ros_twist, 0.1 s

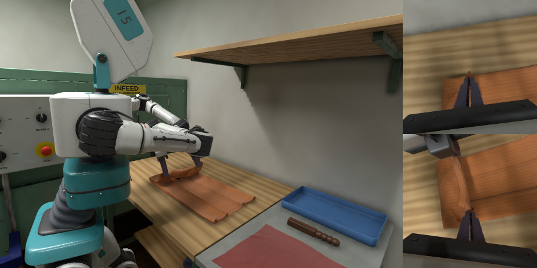R 341 152 840, 27 14 -95, -10 -98 -18, 5. L 551 211 838, 45 12 -88, 24 -97 -1, 6. Base. Camera 21 -790 1257, 47 86 -21, 88 -47 3

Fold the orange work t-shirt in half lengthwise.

right_twist: {linear: {x: 0.005, y: -0.015, z: 0.000}, angular: {x: 0.00, y: 0.00, z: 0.00}}
right_gripper: {position: 0.000}
left_twist: {linear: {x: 0.004, y: -0.017, z: 0.001}, angular: {x: 0.00, y: 0.00, z: 0.00}}
left_gripper: {position: 0.000}
cmd_vel: {linear: {x: 0.000, y: 0.000}, angular: {z: 0.00}}
